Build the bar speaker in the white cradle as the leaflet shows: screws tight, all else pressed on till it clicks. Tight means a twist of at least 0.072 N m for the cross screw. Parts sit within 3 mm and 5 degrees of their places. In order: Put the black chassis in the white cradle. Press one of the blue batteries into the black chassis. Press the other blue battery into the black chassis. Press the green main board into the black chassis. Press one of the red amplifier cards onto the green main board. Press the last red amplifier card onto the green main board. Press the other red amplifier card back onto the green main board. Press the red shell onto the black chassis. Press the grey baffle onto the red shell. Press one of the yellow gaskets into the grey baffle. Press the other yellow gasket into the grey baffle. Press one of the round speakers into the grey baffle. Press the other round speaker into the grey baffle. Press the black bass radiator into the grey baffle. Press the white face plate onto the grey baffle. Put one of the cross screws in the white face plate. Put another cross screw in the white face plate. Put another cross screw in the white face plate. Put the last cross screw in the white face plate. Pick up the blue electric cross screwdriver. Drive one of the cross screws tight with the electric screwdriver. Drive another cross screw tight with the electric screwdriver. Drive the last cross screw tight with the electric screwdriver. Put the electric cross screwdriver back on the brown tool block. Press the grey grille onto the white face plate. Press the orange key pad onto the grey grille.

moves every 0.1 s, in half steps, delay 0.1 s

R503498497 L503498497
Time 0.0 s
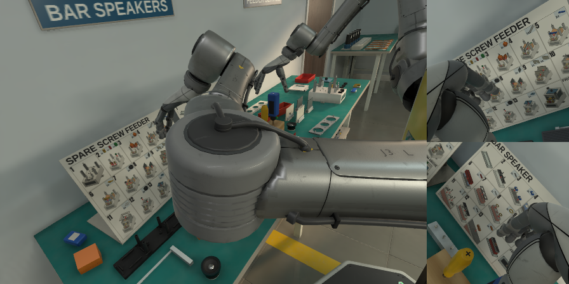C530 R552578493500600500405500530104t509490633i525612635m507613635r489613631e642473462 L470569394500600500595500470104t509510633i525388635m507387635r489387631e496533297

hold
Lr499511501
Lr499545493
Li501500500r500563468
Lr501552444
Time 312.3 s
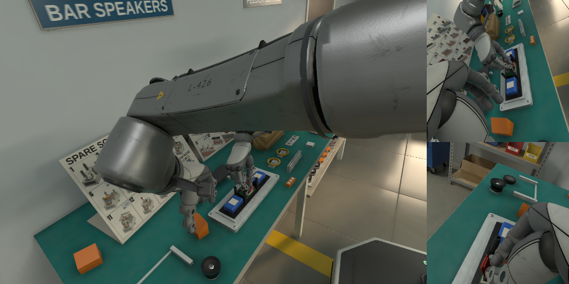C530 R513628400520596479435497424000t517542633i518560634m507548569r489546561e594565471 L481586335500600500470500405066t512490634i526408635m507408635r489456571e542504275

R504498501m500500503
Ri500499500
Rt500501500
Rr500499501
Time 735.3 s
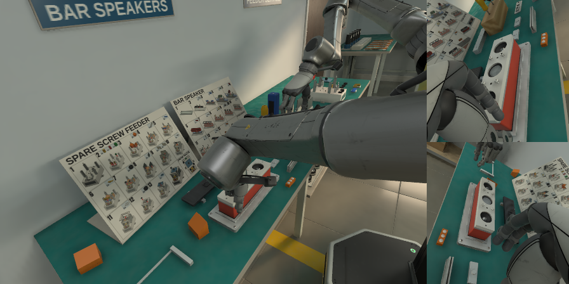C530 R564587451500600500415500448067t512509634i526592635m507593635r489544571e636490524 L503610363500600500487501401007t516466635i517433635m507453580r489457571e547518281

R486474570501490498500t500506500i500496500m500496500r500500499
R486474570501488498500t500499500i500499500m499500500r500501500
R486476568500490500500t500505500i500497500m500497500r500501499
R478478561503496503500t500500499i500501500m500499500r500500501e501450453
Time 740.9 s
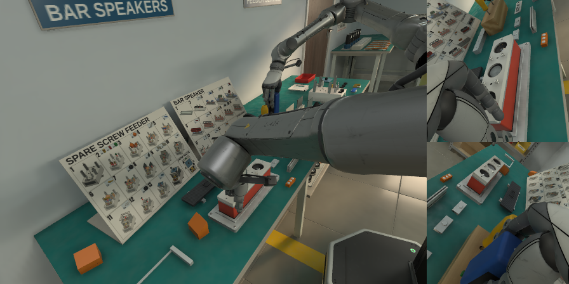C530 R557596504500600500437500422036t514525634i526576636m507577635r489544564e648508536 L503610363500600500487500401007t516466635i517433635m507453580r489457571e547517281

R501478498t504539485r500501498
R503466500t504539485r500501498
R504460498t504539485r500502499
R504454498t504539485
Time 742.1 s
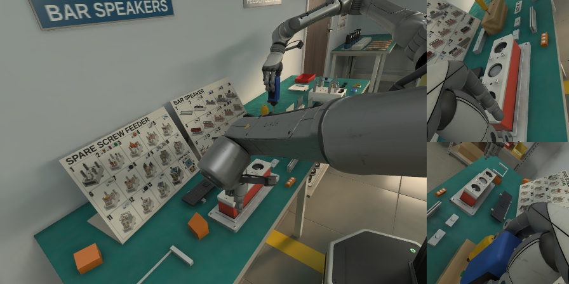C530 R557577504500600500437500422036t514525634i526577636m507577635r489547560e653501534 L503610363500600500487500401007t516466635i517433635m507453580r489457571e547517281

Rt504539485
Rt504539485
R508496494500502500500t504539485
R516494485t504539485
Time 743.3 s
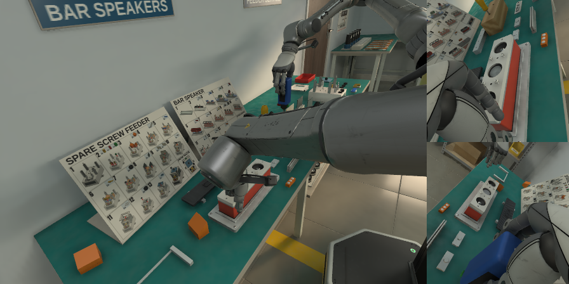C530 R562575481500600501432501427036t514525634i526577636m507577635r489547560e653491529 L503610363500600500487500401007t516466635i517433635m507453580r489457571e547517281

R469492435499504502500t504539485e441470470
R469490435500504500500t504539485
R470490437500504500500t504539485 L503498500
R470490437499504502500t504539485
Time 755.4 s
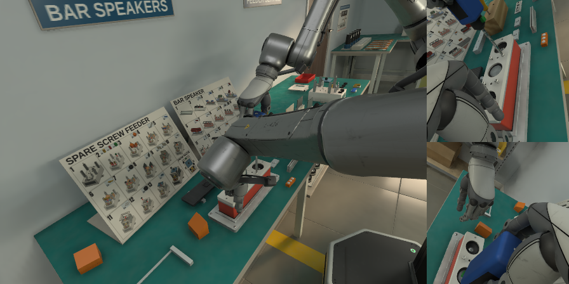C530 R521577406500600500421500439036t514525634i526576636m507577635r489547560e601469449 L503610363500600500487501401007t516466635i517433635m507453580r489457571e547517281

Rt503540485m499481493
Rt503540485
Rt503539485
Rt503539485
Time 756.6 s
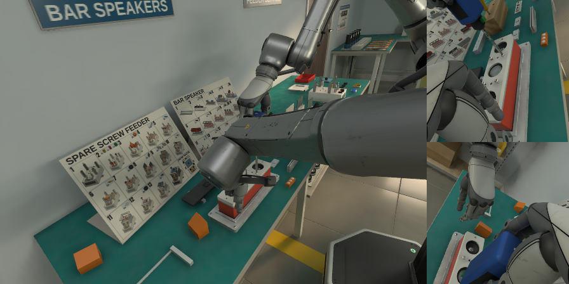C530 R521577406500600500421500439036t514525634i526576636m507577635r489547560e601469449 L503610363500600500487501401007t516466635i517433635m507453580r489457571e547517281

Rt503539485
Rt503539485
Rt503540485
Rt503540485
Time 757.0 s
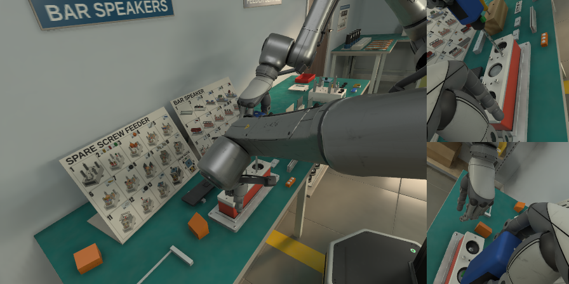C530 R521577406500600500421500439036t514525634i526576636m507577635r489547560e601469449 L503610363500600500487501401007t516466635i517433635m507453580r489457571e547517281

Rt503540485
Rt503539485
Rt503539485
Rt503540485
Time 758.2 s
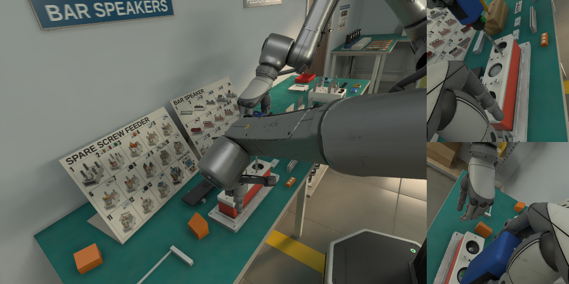C530 R521577406500600500421500439036t514525634i526576636m507577635r489547560e601469449 L503610363500600500487501401007t516466635i517433635m507453580r489457571e547517281

Rt503539485
Rt503539485i498480494
Rt503539485
Rt503539485
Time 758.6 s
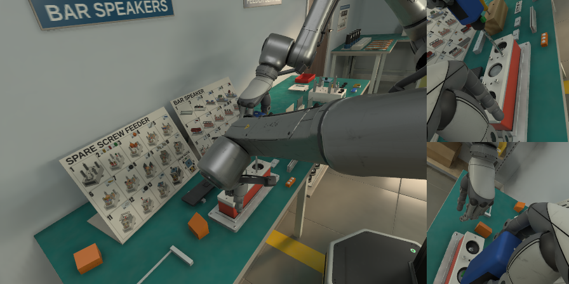C530 R521577406500600500421500439036t514525634i527576636m507577635r489547560e601469449 L503610363500600500487501401007t516466635i517433635m507453580r489457571e547517281

Rt503540485
Rt503540485
Rt503540485
Rt503540485
Rt503540485
R503502500t503540485
Rt503540485
Rt503540484
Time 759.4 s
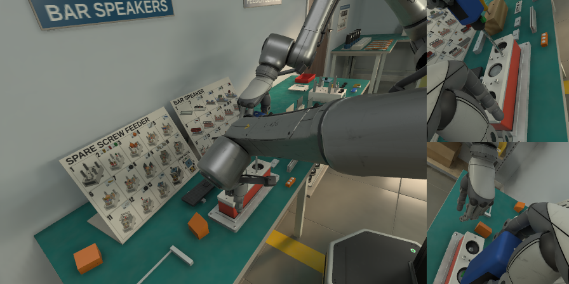C530 R521577406500600500421500439035t514525634i527576636m507577635r489547560e601469448 L503610363500600501487501401007t516466635i517433635m507453580r489457571e547517281

R504504501t503540484
Rt503540485
Rt503539485
Rt503539485
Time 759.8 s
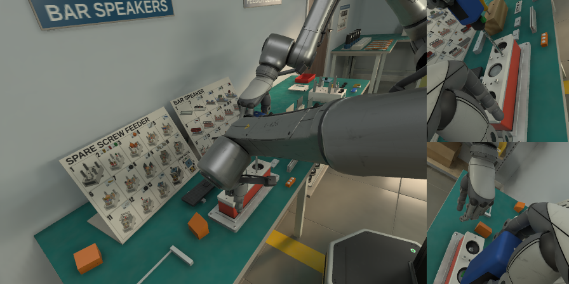C530 R521578406500600500421500439035t514525634i527576636m507577635r489547560e601469448 L503610363500600501487501401007t516466635i517433635m507453580r489457571e547517281

Rt503540484
Rt503540484
Rt503540484
Rt503539485
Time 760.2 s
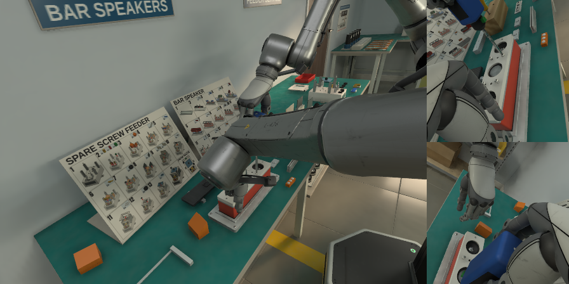C530 R521578406500600500421500439035t514525634i527576636m507577635r489547560e601469448 L503610363500600500487501401007t516466635i517433635m507453580r489457571e547517281

R504504501t503539485
Rt503540485
Rt503540485
Rt503540484
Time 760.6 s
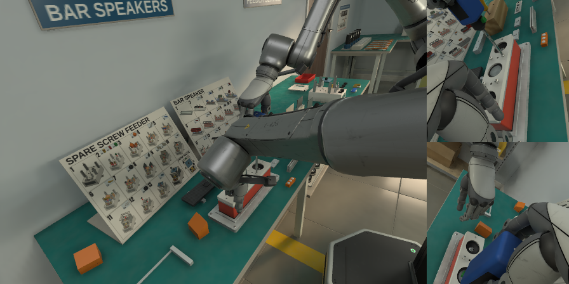C530 R521578406500600500421500439035t514525634i527576636m507577635r489547560e601469448 L503610363500600500487501401007t516466635i517433635m507453580r489457571e547517281

R502504501t503540484
Rt503540484
Rt503539485
Rt503539485
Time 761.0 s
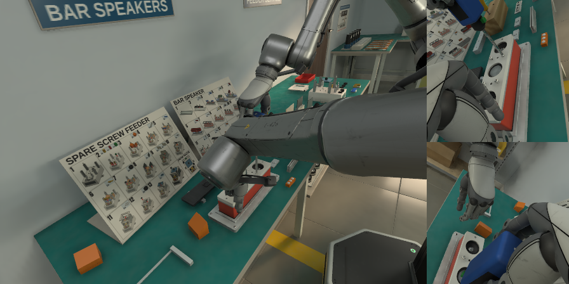C530 R521578406500600500421500439035t514525634i527576636m507577635r489547560e601469448 L503610363500600500487501401007t516466635i517433635m507453580r489457571e547517281

Rt503540485
Rt503540484
Rt503540484
Rt503540484
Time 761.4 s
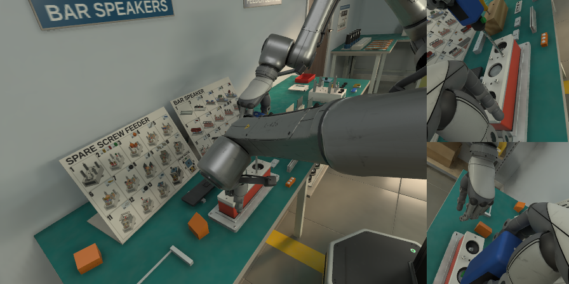C530 R521578406500600500421500439035t514525634i527576636m507577635r489547560e601469448 L503610363500600500487501401007t516466635i517433635m507453580r489457571e547517281

Rt503540485
Rt503540485
Rt503540484
Rt503540484
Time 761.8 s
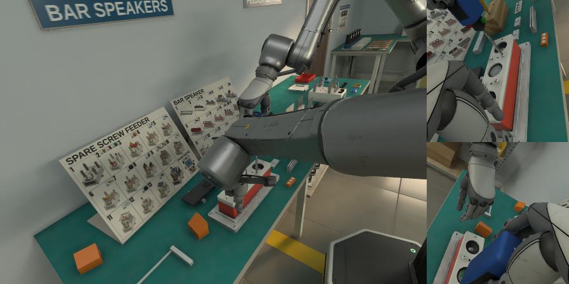C530 R521578406500600500421500439035t514525634i527576636m507577635r489547560e601469448 L503610363500600500487501401007t516466635i517433635m507453580r489457571e547517281

Rt503540484
Rt503540484
Rt503540484
Rt503540485
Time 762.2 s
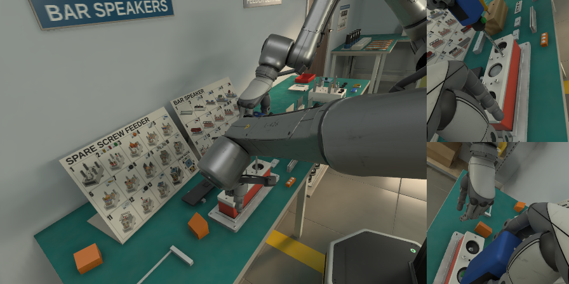C530 R521578406500600500421500439035t514525634i527576636m507577635r489547560e601469448 L503610363500600500487501401007t516466635i517433635m507453580r489457571e547517281

Rt503540485
Rt503540485
R504502501t504540484
Rt504540484
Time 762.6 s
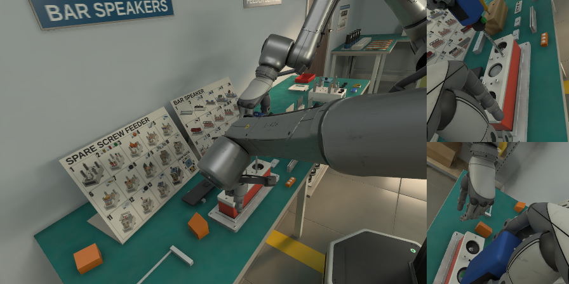C530 R521578406500600500421500439035t514525634i527576636m507577635r489547560e601469448 L503610363500600500487501401007t516466635i517433635m507453580r489457571e547517281

Rt504540485
Rt504540485
Rt504540485
Rt504540485
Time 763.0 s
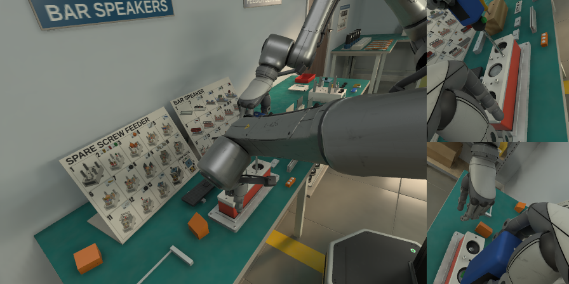C530 R521578406500600500421500439035t514525634i527576635m507577635r489547560e601469449 L503610363500600501487501401007t516466635i517433635m507453580r489457571e547517281

Rt504540484
Rt504540484
Rt504540484
Rt504540484
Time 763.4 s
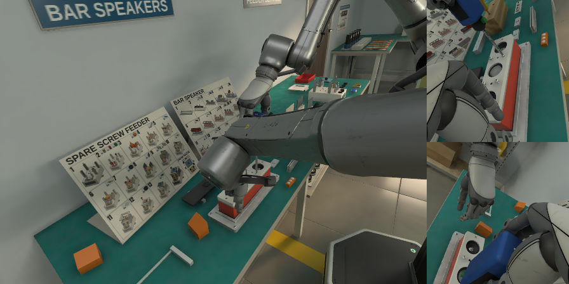C530 R521578406500600500421500439035t514525634i527576635m508577635r489547560e601469448 L503610363500600501487501401007t516466635i517433635m507453580r489457571e547517281

Rt504540485
Rt504540485
Rt504540484
Rt504540484
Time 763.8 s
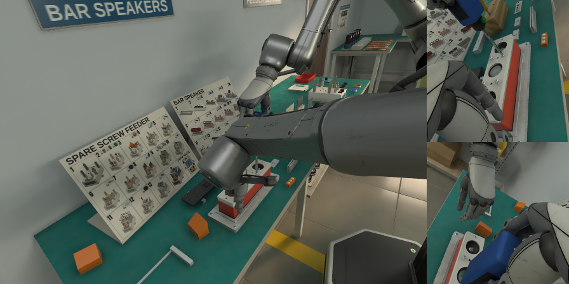C530 R521578406500600500421500439035t514525634i527576635m507577635r489547560e601469448 L503610363500600500487501401007t516466635i517433635m507453580r489457571e547517281

Rt504540484
Rt504540485
Rt504540484
Rt504540484
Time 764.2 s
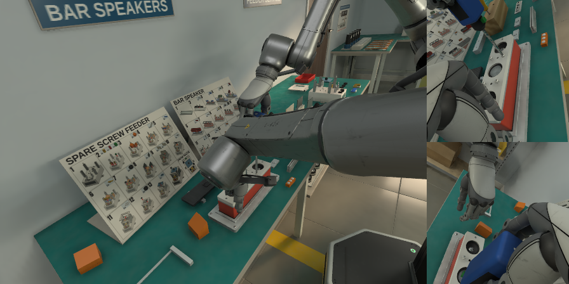C530 R521578406500600500421500439035t514525634i527576635m507577635r489547560e601469448 L503610363500600500487501401007t516466635i517433635m507453580r489457571e547517281

Rt504540484
Rt504540484
Rt504540485
Rt504540484
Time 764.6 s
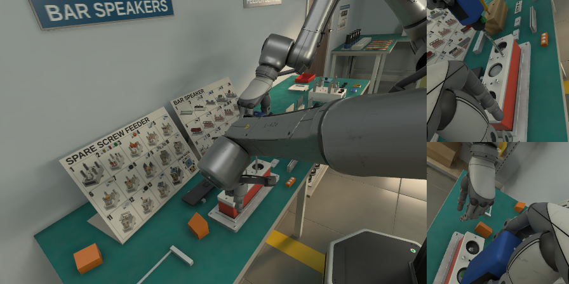C530 R521578406500600500421500439035t514525634i527576635m507577635r489547560e601469448 L503610363500600500487501401007t516466635i517433635m507453580r489457571e547517281

Rt504540484
Rt504540484
Rt504540484
Rt505540485
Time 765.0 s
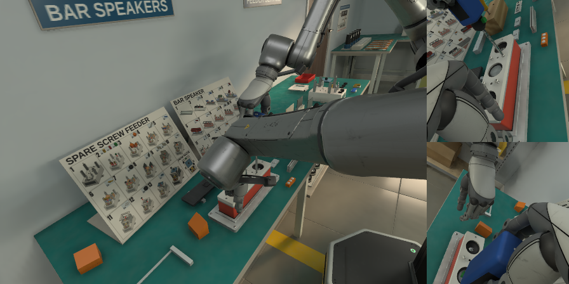C530 R521578406500600500421500439035t514525634i527576635m507577635r489547560e601469448 L503610363500600501487501401007t516466635i517433635m507453580r489457571e547517281

Rt505540484
Rt505540484
Rt505540484
Rt505540484
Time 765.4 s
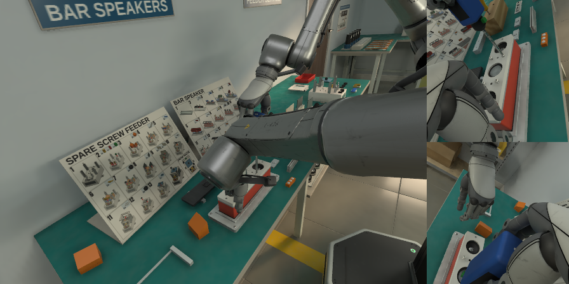C530 R521578406500600500421500439035t514525634i527576635m507577635r489547560e601469448 L503610363500600501487501401007t516466635i517433635m507453580r489457571e547517281

Rt505540485
Rt505540485
Rt505540484i496480494
Rt505540484
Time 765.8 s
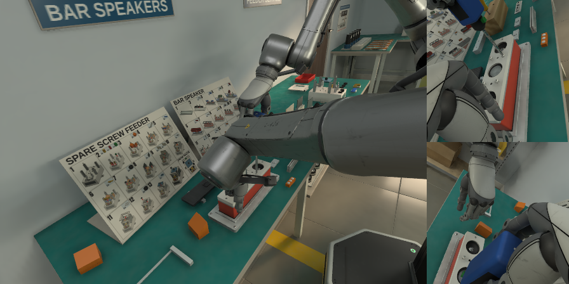C530 R521578406500600500421500439036t514525634i526576635m507577635r489547560e601469448 L503610363500600500487501401007t516466635i517433635m507453580r489457571e547517281

Rt505540484
Rt505540484
Rt505540484
Rt505540484i498479494
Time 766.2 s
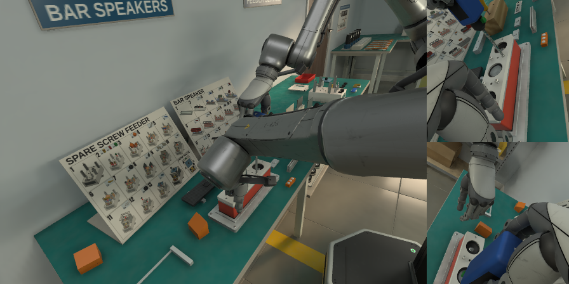C530 R521578406500600500421500439036t514525634i525577635m507577635r489547560e601469448 L503610363500600500487501401007t516466635i517433635m507453580r489457571e547517281

Rt505540484
Rt505540484
Rt505540484
Rt505540485
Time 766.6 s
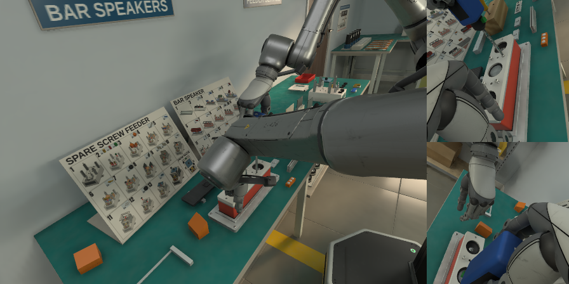C530 R521578406500600500421500439035t514525634i526576635m507577635r489547560e601469448 L503610363500600501487501401007t516466635i517433635m507453580r489457571e547517281

Rt505540484
Rt505540484
Rt505540484
Rt505540485
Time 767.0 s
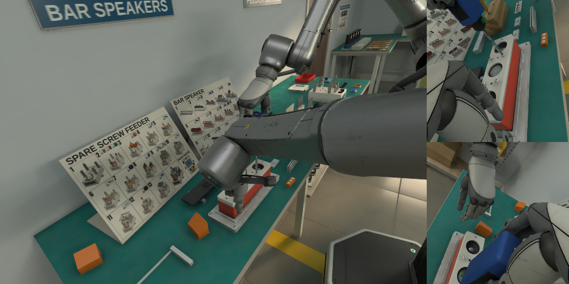C530 R521578406500600500421500439035t514525634i526576635m507577635r489547560e601469448 L503610363500600501487501401007t516466635i517433635m507453580r489457571e547517281

Rt505540484
Rt505540484
R503504500t505540484
R503504500t505540485
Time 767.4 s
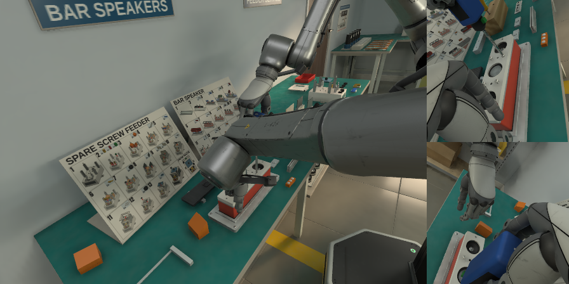C530 R521578406500600500421500439035t514525634i526576635m507577635r489547560e601469448 L503610363500600500487501401007t516466635i517433635m507453580r489457571e547517281

R504506501t505540485
Rt505540485
R503510503t505540484
R502510501t505540484
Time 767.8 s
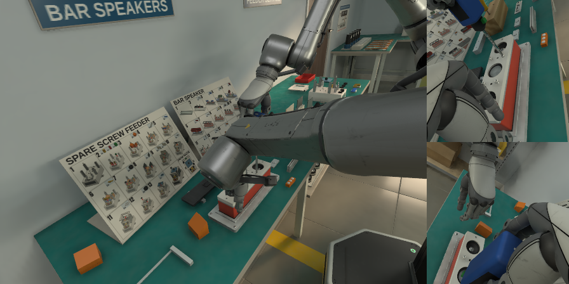C530 R521578406500600500421500439035t514525634i526576635m507577635r489547560e601469448 L503610363500600501487501401007t516466635i517433635m507453580r489457571e547517281

R503510500t505540484
Rt505540485
Rt504539485i497479494
Rt504539485
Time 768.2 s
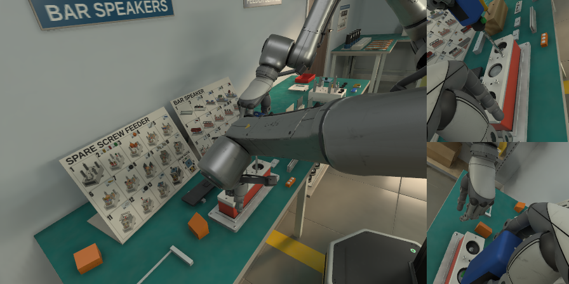C530 R521578406500600500421500439035t514525634i526576635m507577635r489547560e601469448 L503610363500600501487501401007t516466635i517433635m507453580r489457571e547518281

R503510503t504539485
Rt504539485
Rt504539485
Rt504539485
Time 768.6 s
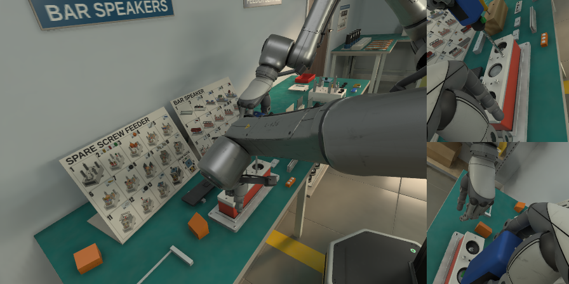C530 R521578406500600500421500439035t514525634i526576635m507577635r489547560e601469448 L503610363500600500487500401007t516466635i517433635m507453580r489457571e547518281

Rt504539485m499480493
Rt504539485
Rt504539485
Rt504539485
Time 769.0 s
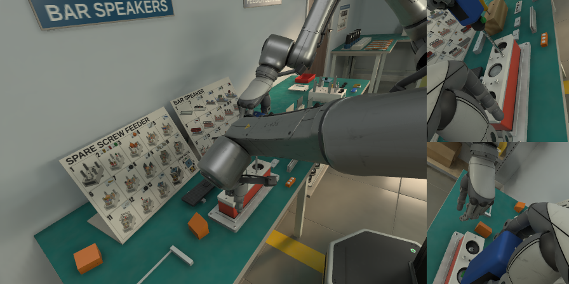C530 R521578406500600500421500439035t514525634i526576635m507577635r489547560e601469448 L503610363500600500487501401007t516466635i517433635m507453580r489457571e547518281

Rt504539485
Rt504539485
Rt504539485
Rt504539485
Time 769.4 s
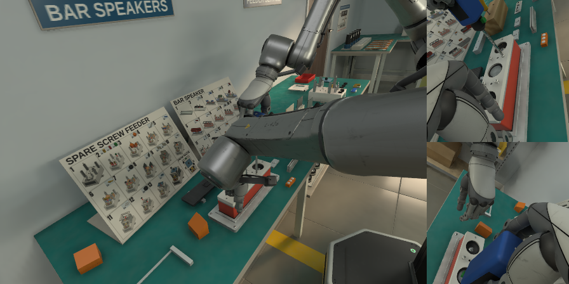C530 R521578406500600500421500439035t514525634i526576635m507577635r489547560e601469448 L503610363500600500487501401007t516466635i517433635m507453580r489457571e547518281

Rt504539485
Rt504539486
Rt504539485
Rt504539485
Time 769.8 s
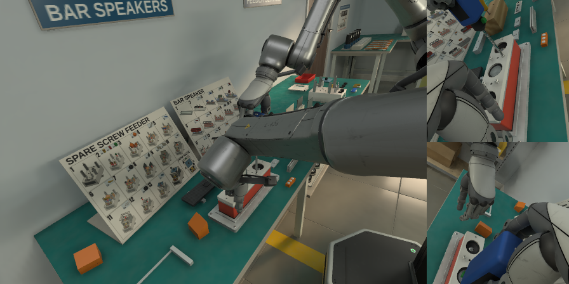C530 R521578406500600500421500439035t514525634i526576635m507577635r489547560e601469448 L503610363500600501487501401007t516466635i517433635m507453580r489457571e547518281

Rt504539485
Rt504539485
Rt504539485
Rt504539486
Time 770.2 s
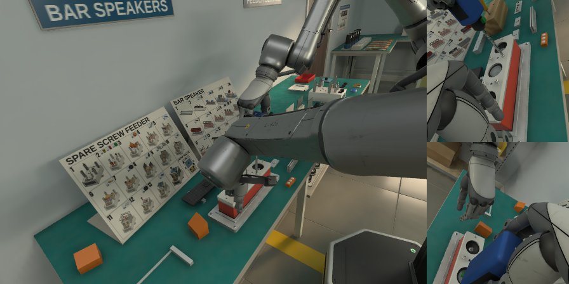C530 R521578406500600500421500439036t514525634i526576635m507577635r489547560e601469448 L503610363500600500487501401007t516466635i517433635m507453580r489457571e547518281

Rt504539486
Rt504539485
Rt504539485
Rt504539485
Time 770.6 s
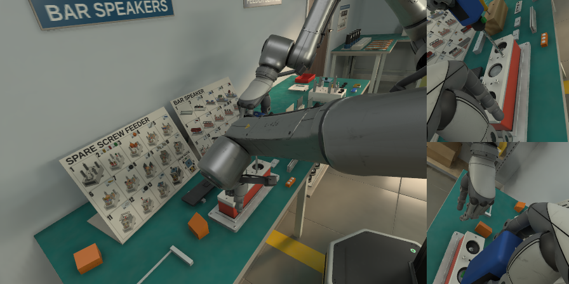C530 R521578406500600500421500439035t514525634i526576635m507577635r489547560e601469448 L503610363500600501487501401007t516466635i517433635m507453580r489457571e547518281

Rt504539486
Rt504539486
Rt504539485
Rt504539485
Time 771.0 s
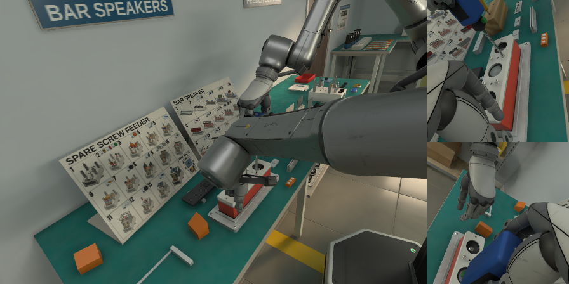C530 R521578406500600500421500439035t514525634i526576635m507577635r489547560e601469448 L503610363500600500487501401007t516466635i517433635m507453580r489457571e547518281

Rt504539486
Rt504539486
Rt504540485
R504512501t504539485
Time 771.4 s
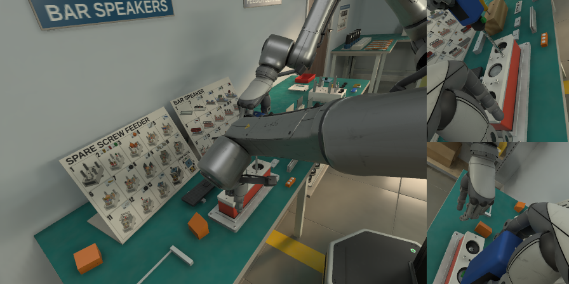C530 R521578406500600500421500439036t514525634i526576635m507577635r489547560e601469448 L503610363500600500487501401007t516466635i517433635m507453580r489457571e547518281

Rt504539486
R504514501t504539486
R504516501t504539486
R504518501t504539485
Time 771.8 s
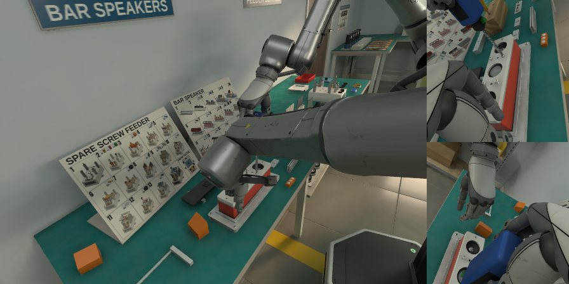C530 R521578406499600500421500439035t514525634i526576635m507577635r489547560e601469447 L503610363500600501487501401007t516466635i517433635m507453580r489457571e547517281

R503520503t504539485
R503520503t504539485
Rt504539486
Rt504540486
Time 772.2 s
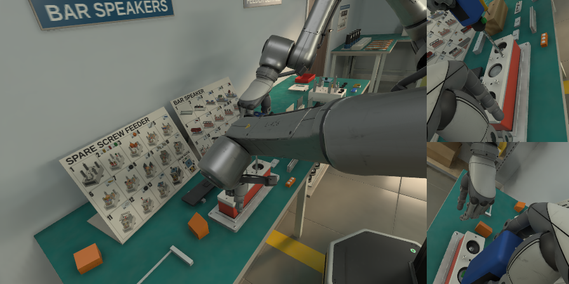C530 R521578406499600500421500439035t514525634i526576635m507577635r489547560e601469447 L503610363500600501487501401007t516466635i517433635m507453580r489457571e546518281

Rt504540486
Rt504540486
Rt504540485
Rt504540485
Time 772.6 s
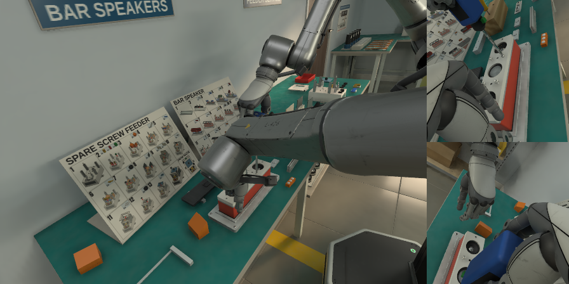C530 R521578406499600500421500439035t514524634i526576635m507577635r489547560e601469447 L503610363500600500487501401007t516466635i517433635m507453580r489457571e546518281

Rt504540485
Rt504540486
Rt504540486
Rt504540486
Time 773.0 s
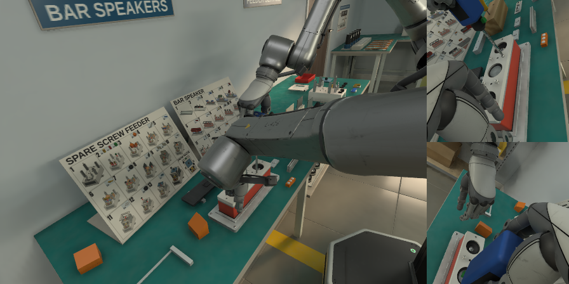C530 R521578406499600500421500439035t514524634i526576635m507577635r489547560e601469447 L503610363500600501487501401007t516466635i517433635m507453580r489457571e546518281

Rt504540485
Rt504540485
Rt504540485
Rt504540486
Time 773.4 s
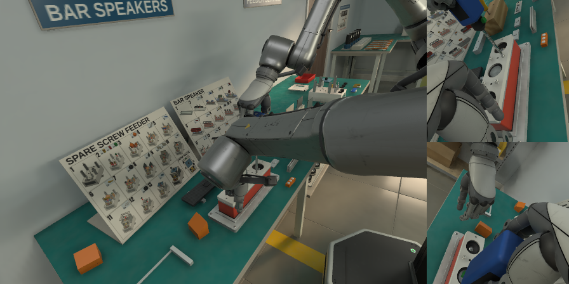C530 R521579406499600500421500439035t514525634i526576635m507577635r489547560e601469447 L503610363500600500487501401007t516466635i517433635m507453580r489457571e546518281

Rt504540486
Rt504540486
Rt504540485
Rt504540485
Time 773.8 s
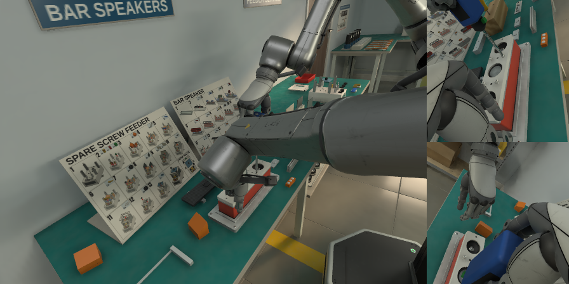C530 R521579406499600500421500439035t514524634i526575635m507577635r489547560e601469447 L503610363500600501487501401007t516466635i517433635m507453580r489457571e546518281

Rt504540485
Rt504540486
Rt504540486
Rt504540486
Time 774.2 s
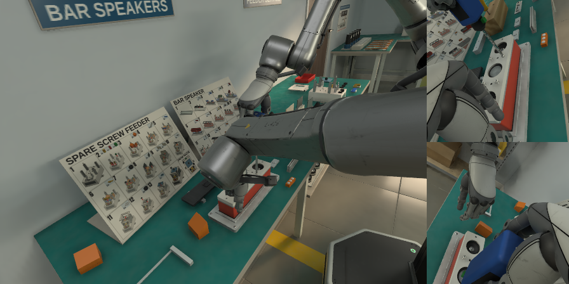C530 R521579406499600500421500439035t514524634i526575635m507577635r489547560e601469447 L503610363500600500487501401007t516466635i517433635m507453580r489457571e546518281

Rt504540485
Rt504540485
Rt504540485
Rt504540486
